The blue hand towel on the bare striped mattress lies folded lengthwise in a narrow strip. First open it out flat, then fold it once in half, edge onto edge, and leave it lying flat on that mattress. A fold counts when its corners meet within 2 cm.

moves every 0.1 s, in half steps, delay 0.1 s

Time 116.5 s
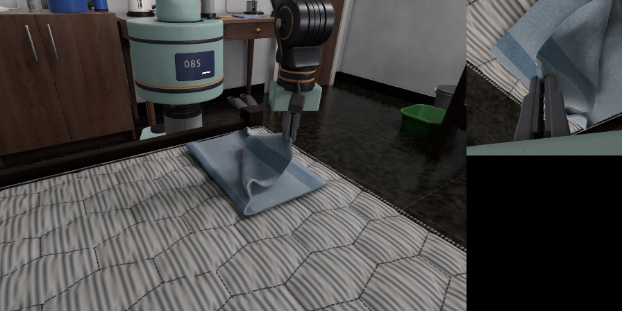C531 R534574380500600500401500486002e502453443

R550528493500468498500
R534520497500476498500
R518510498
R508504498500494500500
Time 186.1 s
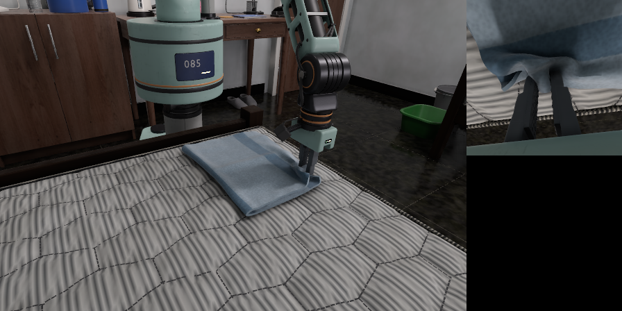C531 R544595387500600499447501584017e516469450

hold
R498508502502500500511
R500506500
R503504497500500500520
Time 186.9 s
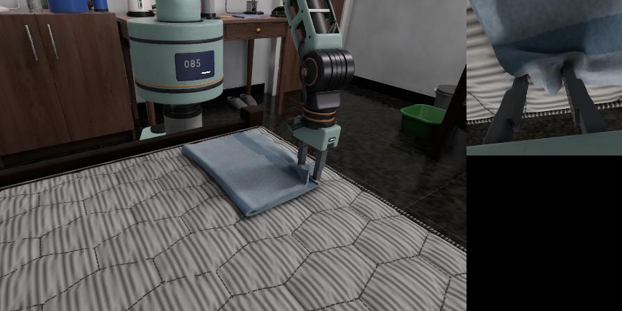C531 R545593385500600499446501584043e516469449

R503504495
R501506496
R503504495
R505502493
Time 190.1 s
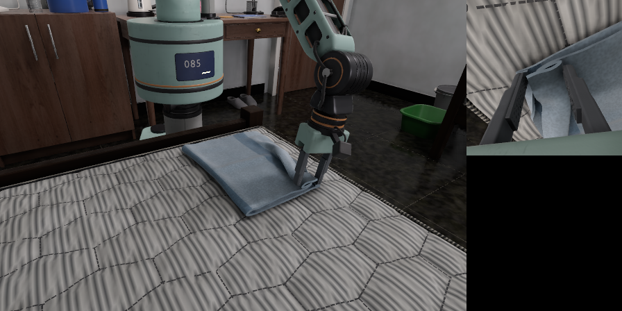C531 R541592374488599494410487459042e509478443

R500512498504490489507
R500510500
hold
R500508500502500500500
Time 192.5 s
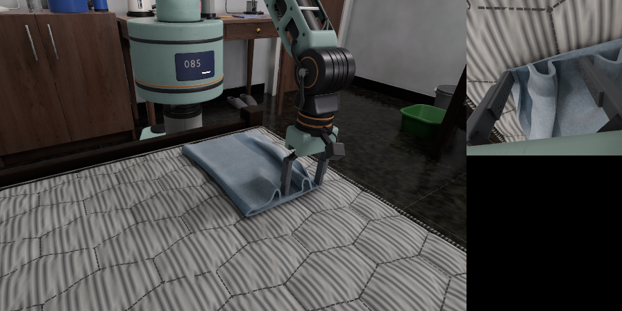C531 R538590371497600498412497452079e503473440

R492442500502498498490
R472448486502496498484
R451462474502496498474
R435484465
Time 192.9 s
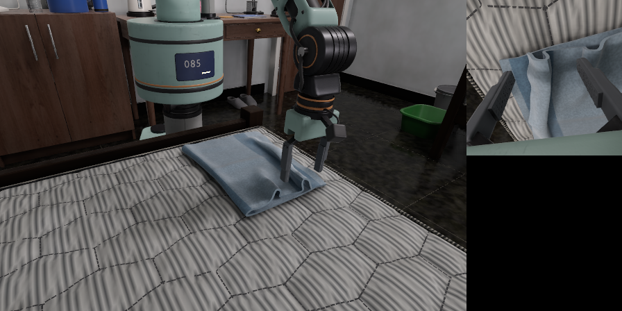C531 R535581370499600498413498451057e499465439

R428502463502498500497
R440528468
R456546479500498500500
R479554488
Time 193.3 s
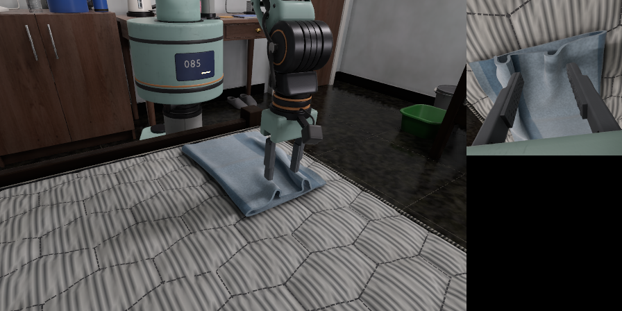C531 R524582364499600500413499450051e493469435

R491552498
R498544500
R500534500498500500506
R500520500
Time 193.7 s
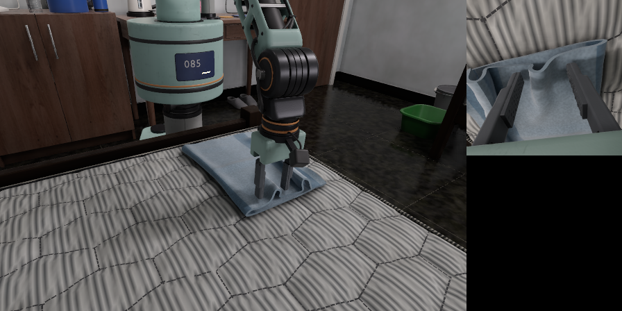C531 R522591363499600499414499449051e492476434

R500508498500500502512
R498502498
R495502497500500500513
R494504499
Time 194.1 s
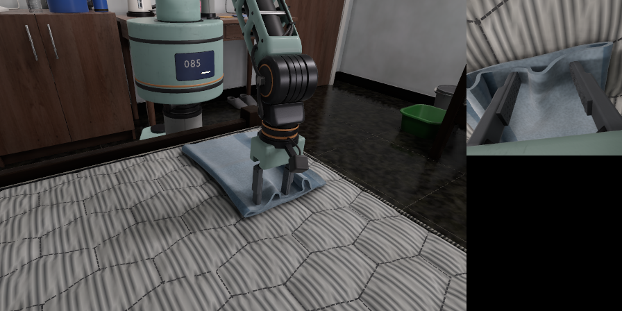C531 R521592363498600499414498449063e492476434

R494506499500500500509
R493504497
R494504499500500500510
R491504498
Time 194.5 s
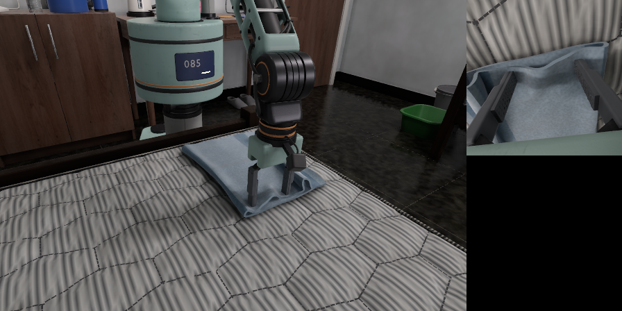C531 R520591362499600499414498449073e491475433

R494506499
R494504499
R491504498
hold
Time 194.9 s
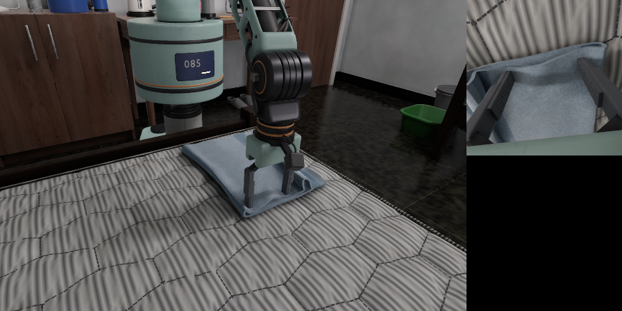C531 R520590362500600499414499449078e491475433

R494504499500502502500
hold
hold
hold
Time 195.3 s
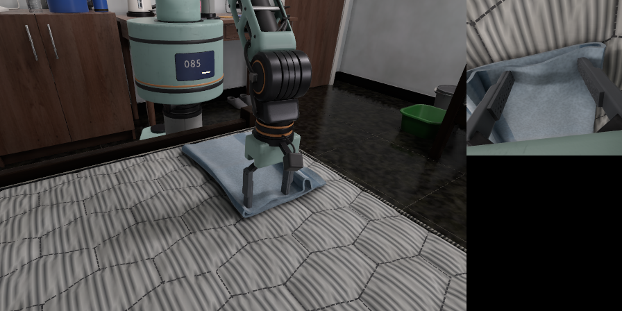C531 R519590362500600499414499450079e491475433

R495496503500504500490
R495488507502508498490
R502486510503508497490
R515490511503504495490
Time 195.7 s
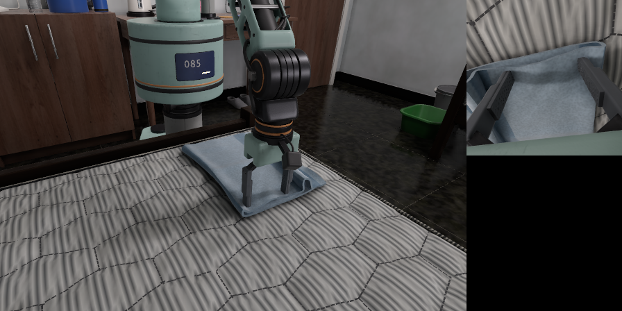C531 R519589362501600500412500452070e490473433

R523498513503500493463
R526504517504500491460
R531508518506500490460
R533512519507500486460
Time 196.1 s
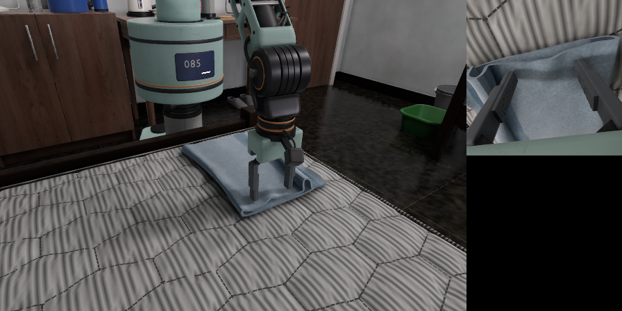C531 R523589365505600502412505453057e490473433

R535514519510500481463
R533516519512500479500
R531516518513500477500
R530516516511500477500
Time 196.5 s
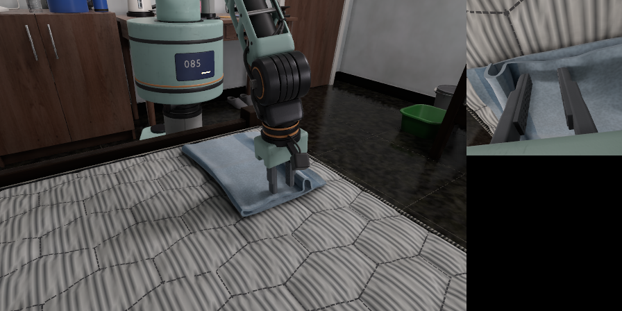C531 R529592368516598508413518453017e486477431

R517520511508500482500
R510518508506500489508
R501512504
R501506504
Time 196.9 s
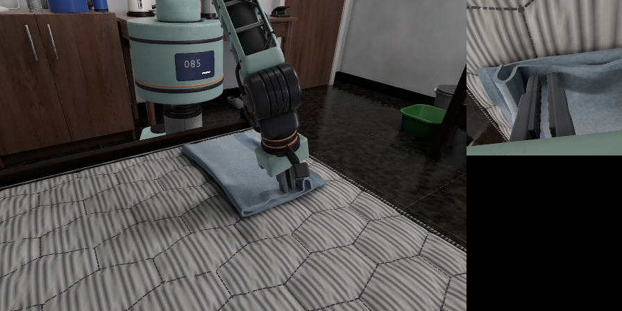C531 R532595370526596513416529455007e483481430

hold
hold
hold
R498510502500500502512
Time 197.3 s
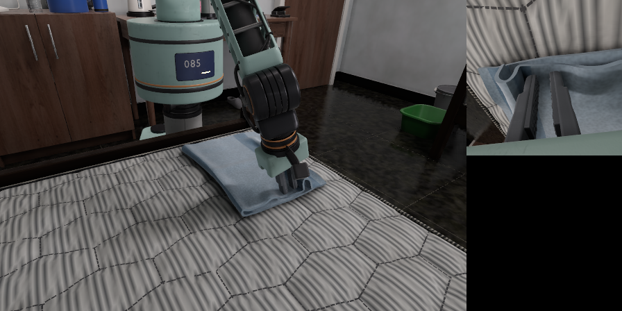C531 R533594370526596513416529455013e483481430

R498506502496500509500
R498510502491500516515
R499508504490500521500
R498510502490500519515
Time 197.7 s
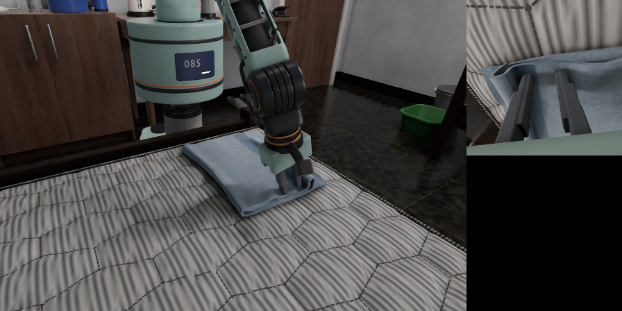C531 R534593371521597510414523454029e488478432

R501506504493500516500
R498508502494500511515
R501504504496500509500
R501506504496500509515
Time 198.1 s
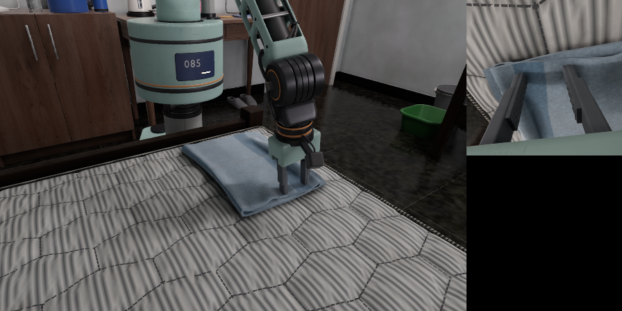C531 R535592371512599506413514453048e493475434

R503504505
R503506505499500506515
R506504507499500504500
R503506505499500504515
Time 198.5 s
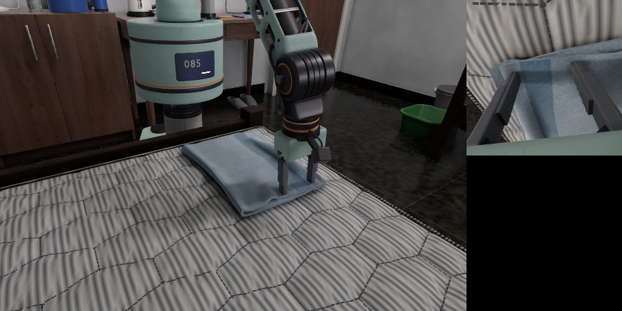C531 R537591372509600504412509453067e496474436

R506504507498500502500
R503506505
R504504507500500502500
R506502507500500502500
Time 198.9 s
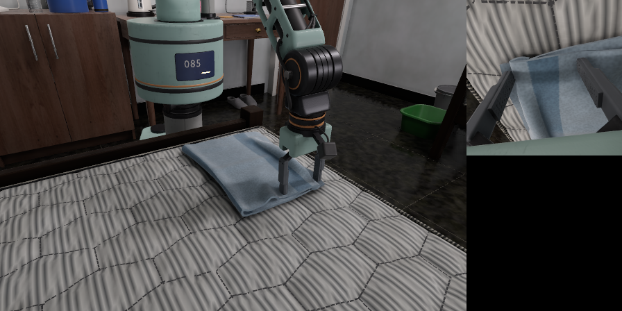C531 R538590373507600503412507453078e498472437

R506502507
hold
hold
hold
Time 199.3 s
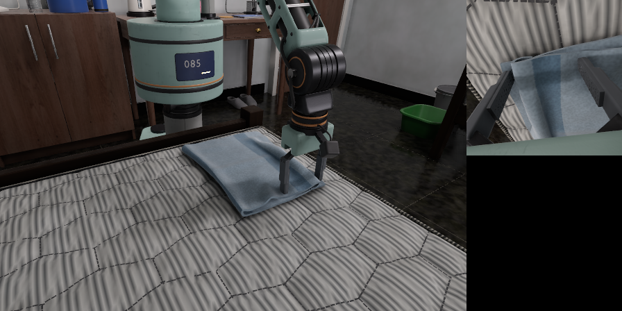C531 R539590373505600502412506453079e499472438

hold
hold
R501500504505500493492
R498498502507500486484
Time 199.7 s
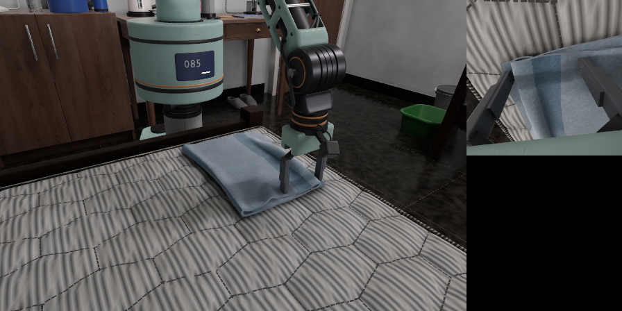C531 R539590373505600502412506453079e499472437

R496498499509500486500
R494502499508500488477
R493506497
R491504496503502493493
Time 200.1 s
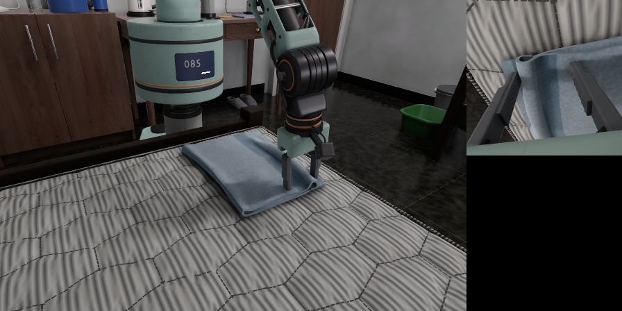C531 R538590373513599507413514453056e494473435

R493506495
R493506495500500500494
R491508496499500504500
R493508495497500507500
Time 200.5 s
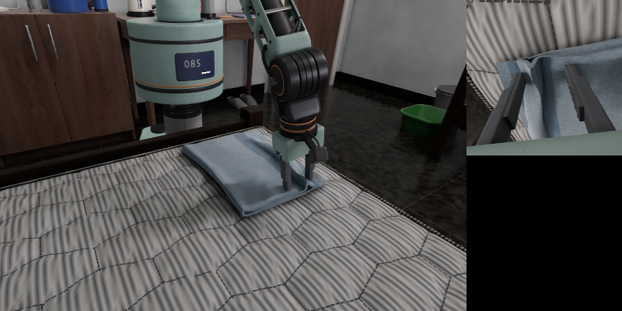C531 R537591372515599507413516453044e492474434

R491510496494500510500
R493512497493500514500
R494512499491500516500
R496510499491500516500
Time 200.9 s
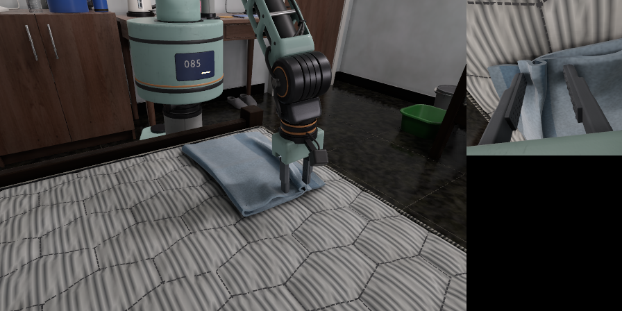C531 R536593372508600504412509453043e496475436

hold
hold
hold
R500500500500500500500
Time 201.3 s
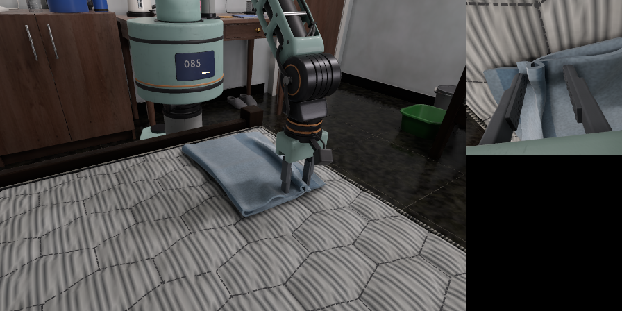C531 R535593371503600501412503453042e499475437

hold
hold
hold
R500500500
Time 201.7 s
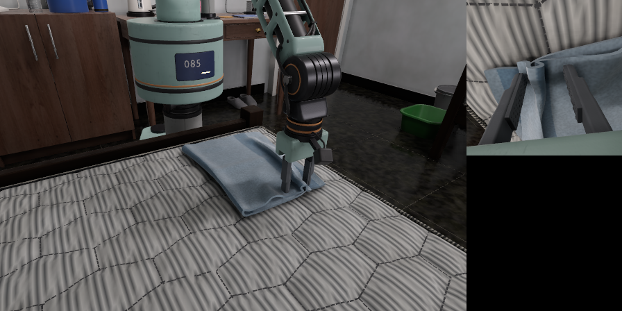C531 R535593371503600501412503453043e499475437

hold
hold
hold
R500500500500500500507
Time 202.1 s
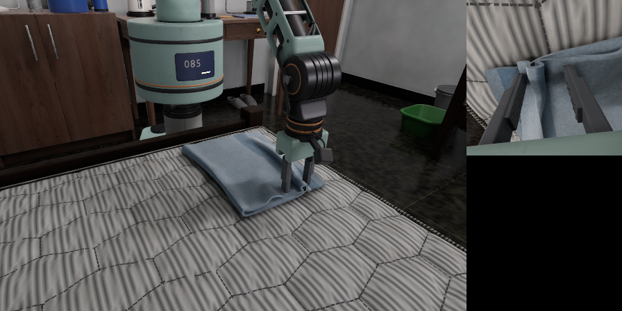C531 R535593371503600501412503453043e499475437

R498504500
R496506501500500500513
R498506502
R503506505500500502510
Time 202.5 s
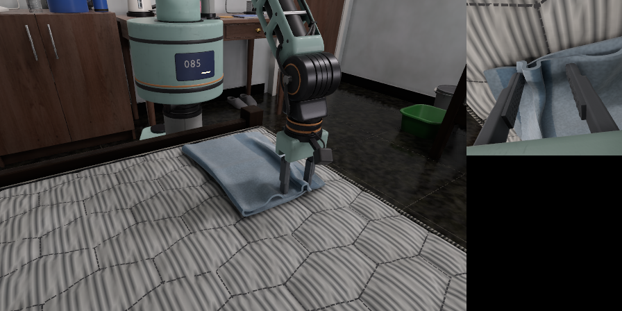C531 R535592371503600501412503453053e499474437

R506504507
R506506507500498502510
R508504507
R508506507500500500509
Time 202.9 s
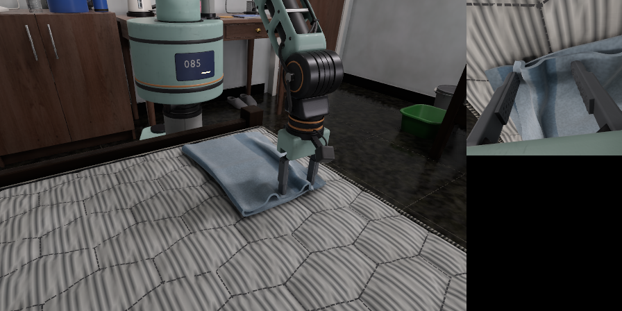C531 R536591372502600500412502453065e500474438

R508504508
R508506508500500500510
R510504508
R508506508
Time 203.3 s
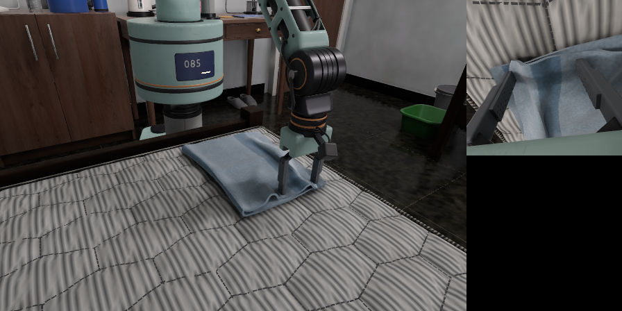C531 R537591372502600500412501453077e501473438

R510504508
R510504510
R510504510502498500500
R510504510500496500500
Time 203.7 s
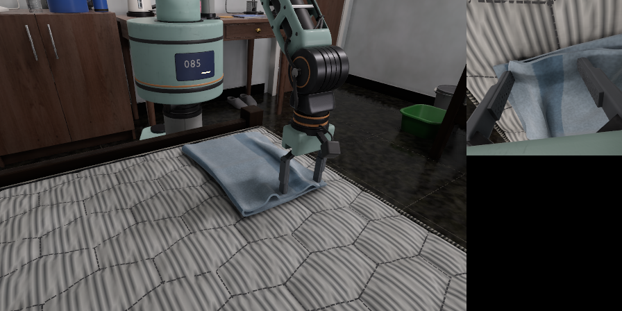C531 R538590373501600500412501453078e501472439

R511504512
R513504512
hold
R505506505502500500500
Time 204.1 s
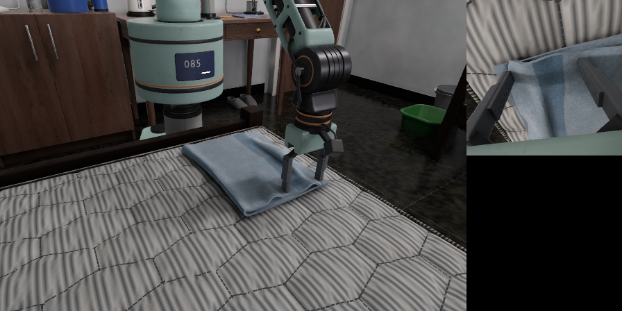C531 R540590374501600499413501451079e503472440

hold
R503504503
hold
R503502503
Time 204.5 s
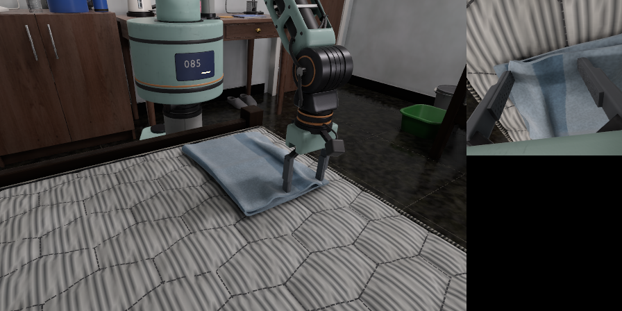C531 R540590374501600500413501451079e502472439

R503486505
R500470508
R494458520500500500497
R485458534500500500494
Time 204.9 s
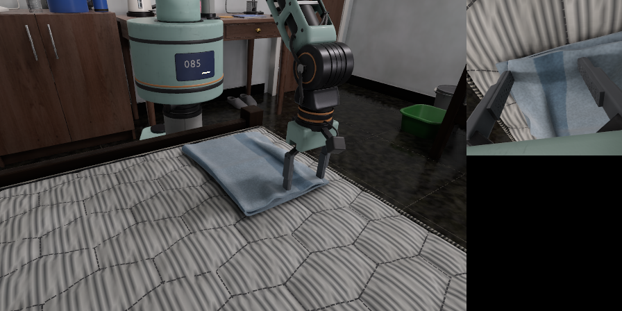C531 R540587375501600500413501451080e502467440

R473472561500498500500
R460488587500498500492
R452500605500496500500
R450502609500496502495
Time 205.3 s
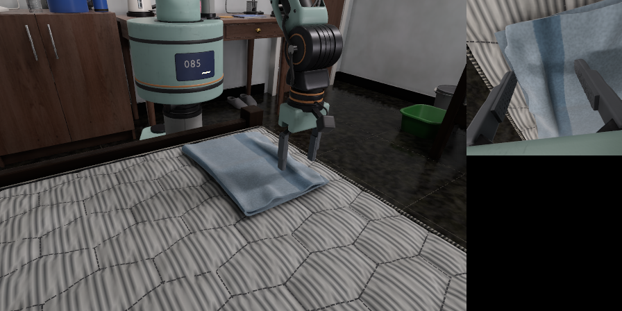C531 R535583387501600500413501450069e501451444

R449502612
R449502612500498502496
R447502614502498500500
R449502612502498500495
